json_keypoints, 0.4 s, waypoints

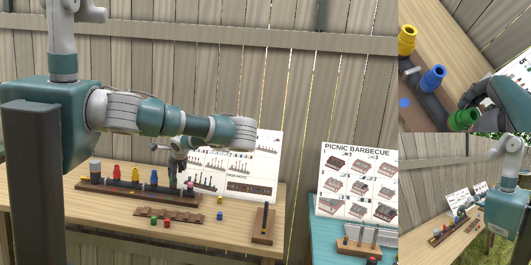R 523 -175 86, -1 -1 -100, 93 38 -1, 36, tips 15 21 125, 23 72 125, 7 73 125, -10 40 66, -21 39 60. Base. Camera -869 -568 745, 93 20 -30, 22 -97 5
{"arm": {"points": [524.0, -174.2, 206.5, 496.9, -185.9, 86.8, 549.1, -164.6, 86.2], "thumb": [15.3, 20.9, 124.5], "index": [23.4, 72.0, 125.4], "middle": [6.6, 72.6, 125.5], "ring": [-9.7, 40.1, 66.1], "little": [-21.5, 39.3, 59.7]}, "base": [0.0, 0.0, 0.000]}

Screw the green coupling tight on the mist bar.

{"arm": {"points": [525.1, -175.7, 206.8, 506.5, -198.0, 87.0, 543.3, -154.9, 86.6], "thumb": [15.0, 20.5, 124.5], "index": [23.4, 71.9, 125.4], "middle": [6.6, 71.9, 125.4], "ring": [-9.7, 40.1, 66.2], "little": [-21.3, 39.3, 59.1]}}
